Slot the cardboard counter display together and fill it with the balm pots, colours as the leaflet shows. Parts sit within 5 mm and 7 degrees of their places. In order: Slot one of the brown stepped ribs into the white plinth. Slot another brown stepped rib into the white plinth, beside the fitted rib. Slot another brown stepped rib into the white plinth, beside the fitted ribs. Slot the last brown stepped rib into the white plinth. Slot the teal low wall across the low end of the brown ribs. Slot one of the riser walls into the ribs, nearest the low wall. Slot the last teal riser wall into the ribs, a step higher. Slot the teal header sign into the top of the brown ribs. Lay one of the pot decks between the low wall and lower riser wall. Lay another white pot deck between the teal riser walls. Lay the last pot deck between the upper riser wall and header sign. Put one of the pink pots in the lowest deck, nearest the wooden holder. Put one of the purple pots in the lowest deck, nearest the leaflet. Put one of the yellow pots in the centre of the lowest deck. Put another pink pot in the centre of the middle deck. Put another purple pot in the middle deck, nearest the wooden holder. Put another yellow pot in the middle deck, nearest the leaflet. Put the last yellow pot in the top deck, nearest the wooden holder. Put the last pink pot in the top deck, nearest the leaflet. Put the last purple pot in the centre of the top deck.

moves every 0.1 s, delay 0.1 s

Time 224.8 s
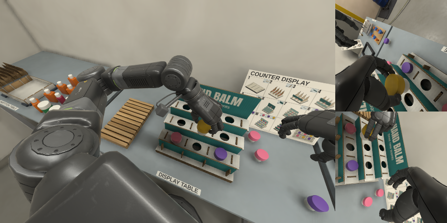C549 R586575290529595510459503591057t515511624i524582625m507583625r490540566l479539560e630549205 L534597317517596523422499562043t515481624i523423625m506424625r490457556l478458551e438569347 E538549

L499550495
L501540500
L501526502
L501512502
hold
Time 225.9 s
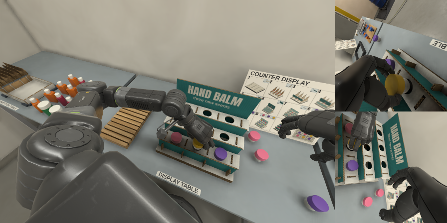C549 R586575290530595510459503591057t515511624i524582625m507583625r490540566l479539560e630549205 L534621317518596523422500563043t515481624i523423625m506424625r490457556l478458551e433580342 E538549

L500514500
L499513499
L499511499
L500509499
L500505499
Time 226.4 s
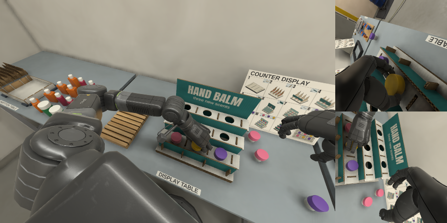C549 R586575290530595510459503591057t515511624i524582625m507583625r490540566l479539560e630549205 L533628317518596523422500563043t515481624i523423625m506424625r490457556l478458551e432582340 E538549

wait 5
L499499500
hold
hold
L500499500
hold
hold
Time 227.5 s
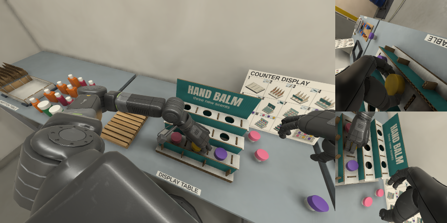C549 R586575290530595510459503591057t515511624i524582625m507583625r490540566l479539560e630549205 L533629317518596523422500563043t515481624i523423625m506424625r490457556l478458551e432583340 E538549

R502491495500505500500 Lt500494499i500504499m500503499
R506482491500510501500 L500498499t501500500i500501500m500501500
R512473483501514502500 L499493499t500501500i500499500m500499500
R519469476501516503500 L499487499t500501500i500498500m500498500
R525468470501517503500 L499482499t500501500i500497500m500497500
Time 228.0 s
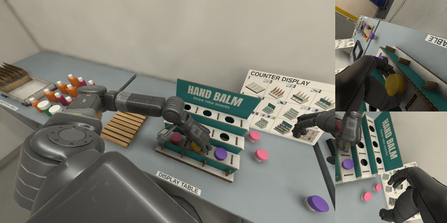C549 R589567285529596507472502596057t515511624i524582625m507583625r490540566l479539560e630546202 L533628317518596523422500563046t516483624i524422625m506423625r490457556l478458551e432583340 E538549

R529470467501518504500 L502478498t500499500i500499500m500499500
R529475467501517504500 L513474492500500501500t500506500i500495500m500495500r500502502l500501501e520494510
R528480470500515503500 L526472485500499502500t500510500i500492500m500492500r500502506l500500503
R525485476500512503500 L542474479502498504500i500493500r500500505l500501503
R521489481500510502500 L553477476504498506500r500500503l501502506
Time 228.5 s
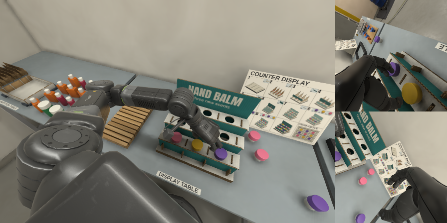C548 R603555269524597501500499600057t515511624i524582625m507583625r490540566l479539560e628542186 L540616313517596523422498562061t515490624i524415625m506415625r490459560l478459553e440580344 E538549

R513494489500506501500 L561481475505497507500r500500502
L564485478505497506500r500500502l500500503
L564491482505497504500r500500502l500500502
L564496487505498502500r500500502
L565504493505498499500r500500502
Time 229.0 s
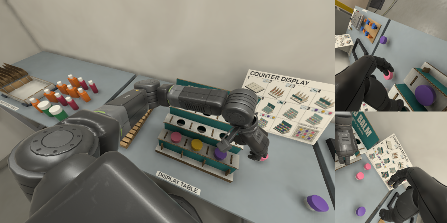C548 R607553265522598499508499600057t515511624i524582625m507583625r490540566l479539560e626543181 L571609303505595532420485558066t515494624i524413625m506413625r490459563l478461559e483579344 E538549

L564511499504498496500r500500502
L560521508504499493500
L553529516504500490500r500501501
L540537520503500488500e507517487
L528539520502500486500
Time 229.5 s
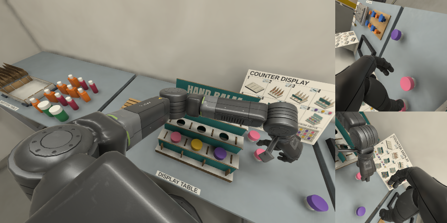C548 R607553266522598499508499600057t515511624i524582625m507583625r490540566l479539560e626543181 L602618306512592538417488555066t515494624i524413625m506413625r490460566l478461559e505579332 E538549

L515537515501501487500
L506532510501501490500
L500520505501501494500
hold
hold
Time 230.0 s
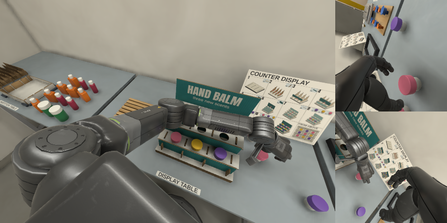C548 R607553266522598499507499600057t515511624i524582625m507583625r490540566l479539560e626542181 L609633311526588540417500555066t515494624i524413625m506413625r490460566l478461559e503589328 E538549

hold
hold
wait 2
R497499501 L498499501
R496498501
L498499501
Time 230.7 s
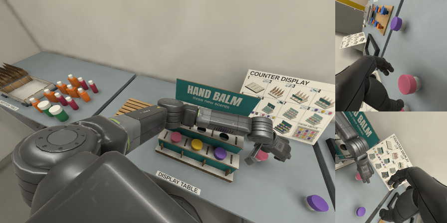C548 R607553266522598499507499600057t515511624i524582625m507583625r490540566l479539560e626543181 L609633311526588540417500555066t515494624i524413625m506413625r490460566l478461559e502589329 E538549

L498499500
R498499500
hold
L499500500
L499506500500500499500
L499513499
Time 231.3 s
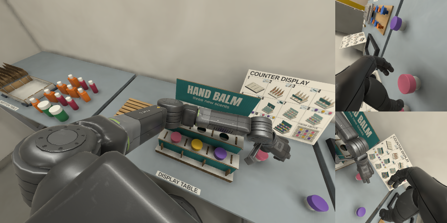C548 R607553266522598499507499600057t515511624i524582625m507583625r490540566l479539560e627542182 L609633311526588540417500555066t515494624i524413625m506413625r490460566l478461559e502589329 E538549

L499517499
L499515500t500496500i500503500m500503500
L499513500i500502500m500502500
L499511500t500491500i500504500m500504500r500500498l501500499
Lt499498500i500501500m500501500r500499500l501500500
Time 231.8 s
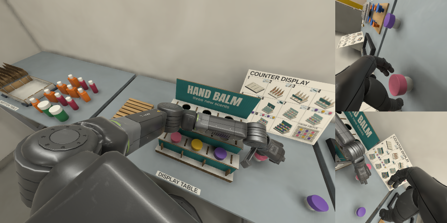C548 R607553266522598499507499600057t515511624i524582625m507583625r490540566l479539560e627542182 L609641311527588540417500555060t516490624i524415625m506415625r490460566l478461559e502593327 E538549

L498501500t499501500i500502500m500501500r500500501
Lr500500501
Lt500494500i500506500m500506500
L499499500t500488500i500511500m500511500
Lt500488500i500512500m500512500
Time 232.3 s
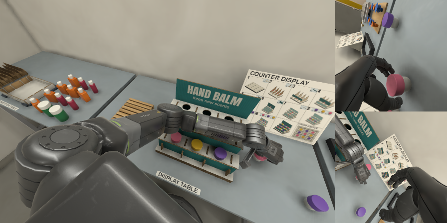C548 R607553266522598499507499600057t515511624i524582625m507583625r490540566l479539560e627542182 L609642311527588540417500555055t515488624i524418625m506418625r490460566l479461559e501594326 E538549

Lt500499500i500501500m500500499
Lt501494499i499500500m500500499r500500498l500500499
Lt501488498i499502499m500502499r500500497l500500497
L499496500t501488498i499505499m500504499r500500497
L499491500t501488498i500508499m500507499r500500497l501500497
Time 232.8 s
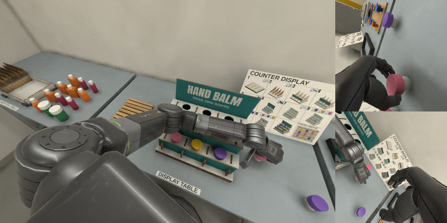C548 R607553266522598499507499600057t515511624i524582625m507583625r490540566l479539560e627542182 L609643311527588540417500555044t515482624i523422626m506423625r490460564l479461558e502594326 E538549

L499484500i500509499r500500497
L498480500r500500497l501499498
L498478499t501488498r500500497l500500498
L498478499
L499482499i499507499r500499497l500500498
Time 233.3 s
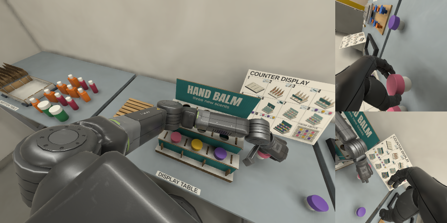C548 R607553266522598499507499600057t515511624i524582625m507583625r490540566l479539560e627542182 L609636311527588540417500555043t515482624i524424625m506424625r490460560l479460554e502591328 E538549

L499490500
hold
Lr499499499l500499499
hold
L499496500
L498482498498499498500r500499499l500499499
L495465495497499495500
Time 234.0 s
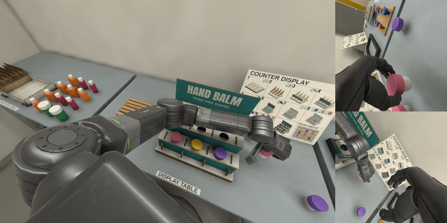C548 R607553266522598499507499600057t515511624i524582625m507583625r490540566l479539560e627542182 L609631311527588540417500555043t515482624i524424625m506424625r490459557l478459552e502589329 E538549

L487450493496498494500
L478444493495498494500e484487517
L464447497496497495500e475487521
L450456503497496497500e465489523
L440468510499495499500e456492523
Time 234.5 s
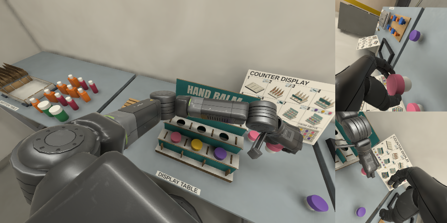C548 R606553266522598499507499600057t515511624i524582625m507583625r490540566l479539560e626542182 L601609308534588535416512552043t515482624i524424625m506424625r490458556l478458551e495584336 E538549

L435478516500495501500
L433489520501495503500
L433497523502495505500
L434504526503495506500
L437508527503495506500
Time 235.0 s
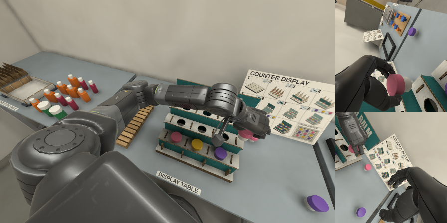C549 R607553266522598499507499600057t515511624i524582625m507583625r490540566l479539560e627542181 L570599316530588538411510545043t515482624i524424625m506424625r490458556l478458551e469581346 E538549

R499499500 L442512527503496506500
L450515525503496505500
L463518521502497504500
L475518516
L487512509
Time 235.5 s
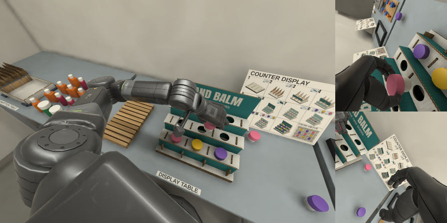C549 R607553266522598499507499600057t515511624i524582625m507583625r490540566l479539560e627543181 L543605329520587544408501539043t515482624i524424625m506424625r490458556l478458551e441577345 E538549

hold
hold
hold
hold
hold
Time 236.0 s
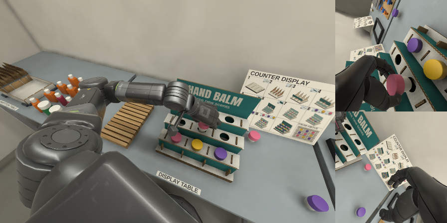C549 R607553266522598499507499600057t515511624i524582625m507583625r490540566l479539560e627542181 L540608332519588545408500539043t515482624i524424625m506424625r490458556l478458551e436577344 E538549

L500500500
hold
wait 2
L500505502
L500510503500500499500
L500514503
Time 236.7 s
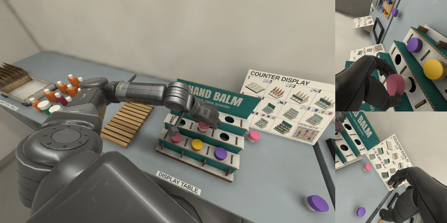C549 R607553266522598499507499600057t515511624i524582625m507583625r490540566l479539560e627542181 L540609332519587545408500539043t515482624i524424625m506424625r490458556l478458551e436577344 E538549

L499515501
L499515500
L499514499
L500511500
L500508500
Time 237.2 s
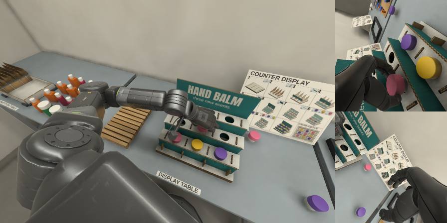C549 R607553266522598499507499600057t515511624i524582625m507583625r490540566l479539560e627542181 L540616333520587544408501539043t515482624i524424625m506424625r490458556l478458551e435581342 E538549

L500504500
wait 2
Lt500491499i499505499m500505499r500499500
Lt500497500i500502500m500502500
Lt500501500i500499500m500499500r500501500
Lt500501500r500501500
Lt500501500i500498500m500498500
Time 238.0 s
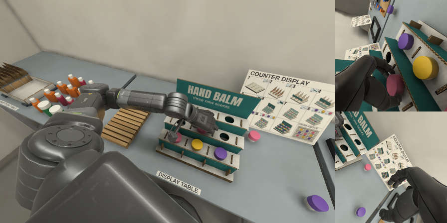C548 R607553266522598499507499600057t515511624i524582625m507583625r490540566l479539560e627542181 L541619333520587545408501539046t515484624i524422625m506423625r490458556l478458551e435582342 E538549

Lt500502500i500497500m500497500
Lt500505500i500495500m500495500r500500501l500501501
Lr500502503
Lr500501506l501502505
Lr500501504l501501504
L499499500r500500503l501502504
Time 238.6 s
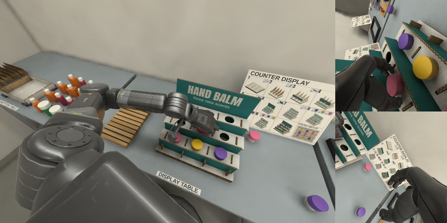C549 R607553266522598499507499600057t515511624i524582625m507583625r490540566l479539560e627542181 L541619333520587545408501539056t515488624i524417625m506418625r490460559l478460553e435582342 E538549

L499494500r500500502l500500504
L499488500r500500502
L499482500r500500502l500500503
L499477499r500500502e502487506
L499471499r500500502
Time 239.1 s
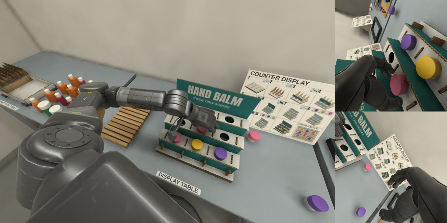C549 R607553266522598499507499600057t515511624i524582625m507583625r490540566l479539560e627542181 L540615333520587545408501539057t515489624i524417625m506417625r490460564l478461559e435580342 E538549

L497467498
L488472491r500500501
L478479483
L475486481
L479489484
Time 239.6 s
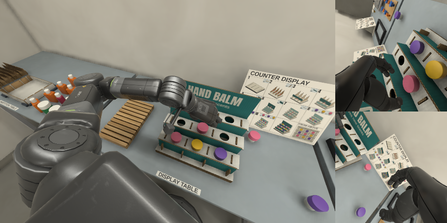C549 R607553266522598499507499600057t515511624i524582625m507583625r490540566l479539560e627542181 L536602329520587545408501539057t515489624i524417625m506417625r490460566l478461560e433573344 E538549

L488494491
hold
hold
hold
hold
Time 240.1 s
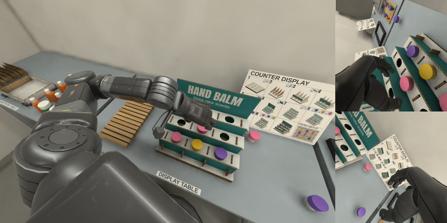C548 R607553266522598499507499600057t515511624i524582625m507583625r490540566l479539560e627542181 L531599325520587545408501539057t515489624i524417625m506417625r490460566l479461560e429571343 E538549

E498500
E481500
E451500
E419500
E398500
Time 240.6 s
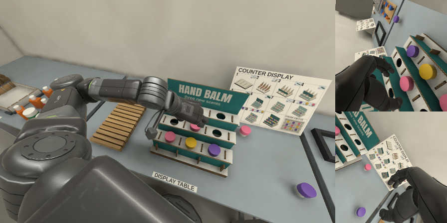C549 R602553278522597502496499600057t515511624i524582625m507583625r490540566l479539560e632542197 L519599328514587547404501527057t515489624i524417625m506417625r490460566l479461560e416571334 E531549

E395500
E413500
E446500
hold
hold
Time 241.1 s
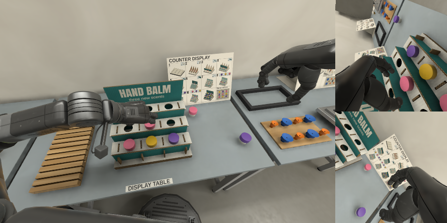C549 R573553317519598511453499588057t515511624i524582625m507583625r490540566l479539560e635542256 L476599326493587548401501484057t515489624i524417625m506417625r490460566l479461560e381571288 E506549

hold
hold
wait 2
B500501499
B500507495
B499519488
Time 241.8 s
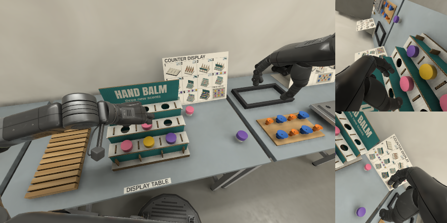C549 R570553319519598512450499587057t515511624i524582625m507583625r490540566l479539560e634542261 L473599326491587548402501481057t515489624i524417625m506417625r490460566l479461560e379571284 E504549

B499532480
B500542474
B500550469
B499555465
B500557463
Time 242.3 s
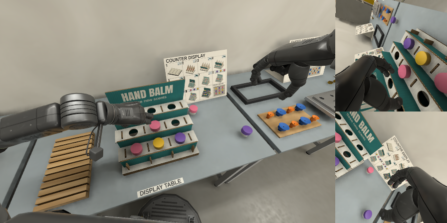C548 R569552319519597512450499587057t515511624i524582625m507583625r490540566l479539560e633542262 L472599326491587548402501480057t515489624i524417625m506417625r490460566l479461560e377570283 E504549

B500556464
B500552466
B500544471
B500535477
B499524485
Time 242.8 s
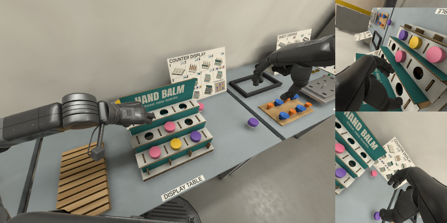C548 R570552319519597512451499587057t515511624i524582625m507583625r490540566l479539560e637542261 L474599326492587548402501481057t515489624i524417625m506417625r490460566l479461560e382571283 E504549

B499511493
hold
hold
hold
hold
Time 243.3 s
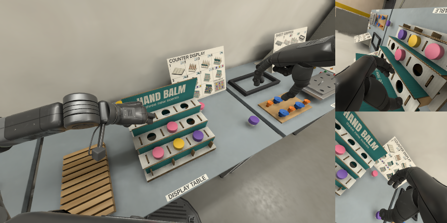C549 R570553319518598512451499587057t515511624i524582625m507583625r490540566l479539560e633543260 L474599326491587548402501481057t515489624i524417625m506417625r490460566l479461560e379571285 E504549

hold
hold
hold
hold
L501484502t500501500m500499500
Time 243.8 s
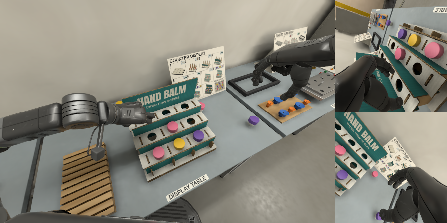C549 R570553319519597512450499587057t515511624i524582625m507583625r490540566l479539560e634542260 L474599326491587548402501481057t515489624i524417625m506417625r490460566l479461560e379571284 E504549

L501468506t500505500i500496500m500495500
L502454515498499501500
L503450524495498502500
L502451536493498501500
L500457546492498500500
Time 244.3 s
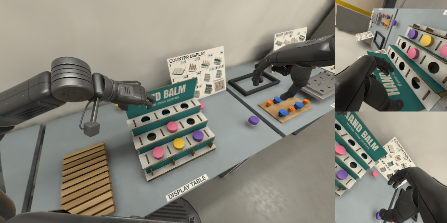C549 R570553319519597512451499587057t515511624i524582625m507583625r490540566l479539560e634542260 L474581333489589544402499479065t515493624i524413625m506413625r490460566l479461560e383564292 E504549

L495467555491497499500
L490480560492498498500
L484496561493498497500
L479510559495498496500
L477525554
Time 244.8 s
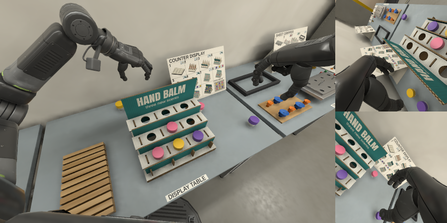C549 R570553319519597512450499587057t515511624i524582625m507583625r490540566l479539560e634542260 L470571361491595530403498476066t515494624i524413625m506413625r490460566l479461560e394559303 E504549

L477535549
L478544542501500500500e506515502
L479550536e505517500
L481557529e504520498
L483560523
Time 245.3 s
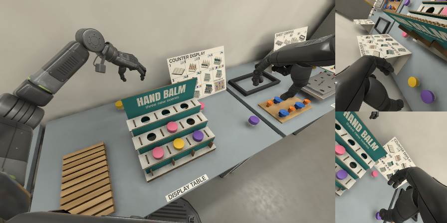C549 R570553319519598512450499587057t515511624i524582625m507583625r490540566l479539560e634542260 L460591383493596528403500476066t515494624i524413625m506413625r490460566l479461560e398566305 E504549

L486562517
L489561512
L492557507
L495551504
L497542502
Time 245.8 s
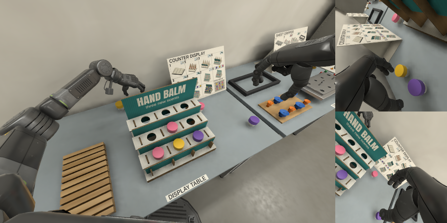C549 R570553319519598512450499587057t515511624i524582625m507583625r490540566l479539560e634542260 L455619391493596528403500476066t515494624i524413625m506413625r490460566l479461560e402578304 E504549

L499532500
L499517499
L499505499
hold
L500499499
hold
L500503499
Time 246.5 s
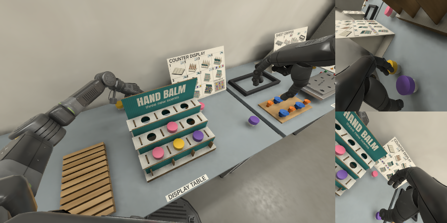C549 R570553319519598512450499587057t515511624i524582625m507583625r490540566l479539560e634542260 L454633391493595529403500476066t515494624i524413625m506413625r490460566l479461560e405584303 E504549

L500510499
L500515499
L500516499
L500514499t500498500i500501500
L500512499t500494500i499503500m500503500r500500499l500499499
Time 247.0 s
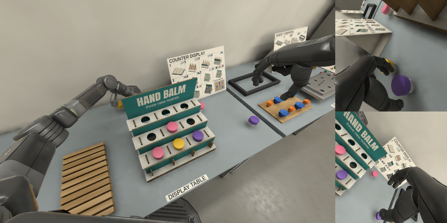C549 R570553319519598512451499587057t515511624i524582625m507583625r490540566l479539560e634542260 L454638391493595529403500476066t515494624i524413625m506413625r490460566l479461560e406586303 E504549

L499508499t500497500i500502500m500502500r500500501l500499500
Lt500497500i500502500r499500500
Lt500493500i500504500m500504500r500500499l501500499
L500499499t500499500i500501500m500501500r500499500l501500500
Lt500495500i500503500m500504500r500500499l500500499
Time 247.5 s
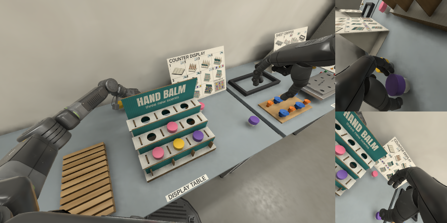C549 R570553319519598512450499587057t515511624i524582625m507583625r490540566l479539560e634542260 L454642391493595529403500476057t515488624i524417625m506415625r490460566l479460559e407588303 E504549

Li500504500m500504500r500500501l500500501
Lt500491500i500510500m500510500
Lt500495500m500509500
Li500501499m500501499r500500499l500500499
Lt501490498i499502499m500501498r500500497l500500497
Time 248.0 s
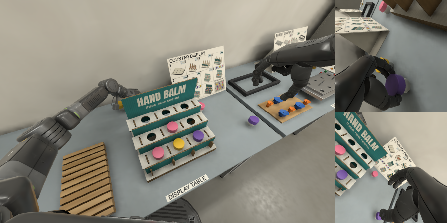C549 R570553319519598512450499587057t515511624i524582625m507583625r490540566l479539560e634542260 L454642391493595529403500475044t515483625i524423626m506424626r490460566l479461560e407588303 E504549

Lt501486497i499504499m500502498
Lt501488498m500504499r500500497l501500497
L500496499t501489498i499508499m500507499r500500497
L500490499i499509499r500500497l501499498
L500484499r500500497l500499498e495491502
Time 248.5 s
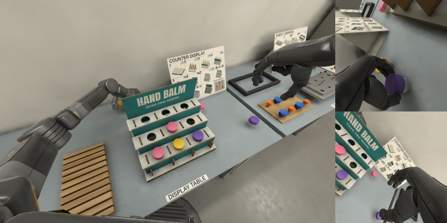C549 R570553319519598512450499587057t515511624i524582625m507583625r490540566l479539560e634542260 L454642391493596529403500476043t515480624i524422625m506423625r490460562l479460556e407588303 E504549

L499480499t500488498i500508499m500505499r500500497l500500498
L499478499l500500498
L499478499r500499498l500499498
L500483499
L500490500
